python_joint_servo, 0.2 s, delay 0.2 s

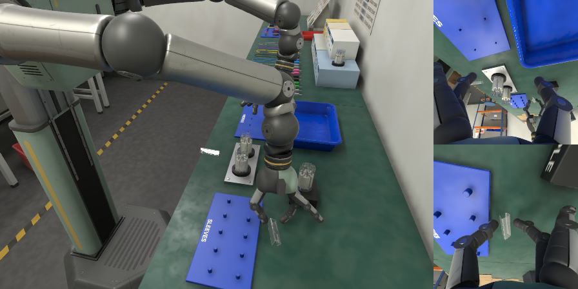R joints 92 8 -127 52 -68 13 123, 675 -202 28, 5 -20 -98, 97 25 0, 26, tips 0 -22 145, 23 96 135, 0 21 146, -23 103 129. L joints 95 25 -112 61 -68 35 -73, 630 165 106, -15 -34 -93, 92 -39 0, 105, tips 0 62 145, 23 -102 129, 0 -61 147, -23 -102 129. Torso joints 735. Base. Camera 664 -664 568, -21 79 -58, 97 24 -3
right.servo_j([1.605, 0.144, -2.209, 0.904, -1.183, 0.227, 2.139])
right.gripper.move(0.026)
right.move_thumb(0.000, -0.022, 0.145)
right.move_index(0.023, 0.096, 0.135)
right.move_middle(0.000, 0.021, 0.146)
right.move_ring(-0.023, 0.103, 0.129)
left.servo_j([1.660, 0.444, -1.960, 1.071, -1.185, 0.603, -1.276])
left.gripper.move(0.105)
left.move_thumb(0.000, 0.062, 0.145)
left.move_index(0.023, -0.102, 0.129)
left.move_middle(0.000, -0.061, 0.147)
left.move_ring(-0.023, -0.102, 0.129)
torso.move(0.735)
base.move(0.000, 0.000, 0.000)

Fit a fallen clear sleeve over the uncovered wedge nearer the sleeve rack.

right.servo_j([1.586, 0.132, -2.213, 0.880, -1.173, 0.224, 2.135])
right.move_thumb(0.000, -0.023, 0.145)
right.move_index(0.023, 0.100, 0.132)
right.move_middle(0.000, 0.020, 0.146)
left.gripper.move(0.106)
left.move_thumb(0.000, 0.063, 0.145)
